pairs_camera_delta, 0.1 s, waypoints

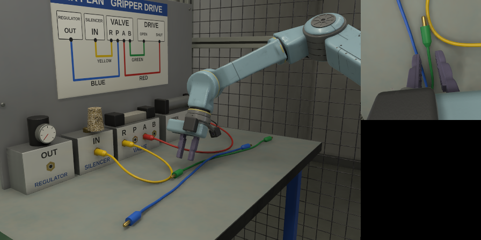R 24 93 864, -23 96 -14, -86 -14 48, 22. Base. Camera 324, 0 -98 -21

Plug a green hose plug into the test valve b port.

position x=-1 y=+10 z=+1 rotation rx=+0.1 ry=+0.4 rz=+0.1 grip=+1 | base forward=+0 left=+1 turn_left=+0.0
